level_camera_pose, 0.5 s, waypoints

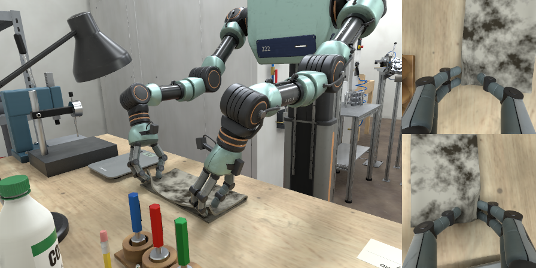R -157 310 743, 19 90 -40, -74 -14 -66, 28, tips 0 -23 145, 12 22 146, -12 22 146. L 2 309 561, -33 94 12, 70 15 70, 28, tips 0 23 145, 12 -22 147, -12 -22 147. Camera 1241, -1 26 97, 100 5 0
R461577436519590460426486434028t500500500i500500500m500500500 L500577390467594512570515570028t500500500i500500500m500500500

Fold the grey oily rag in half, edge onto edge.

R460577435519590460426486434028t500499500
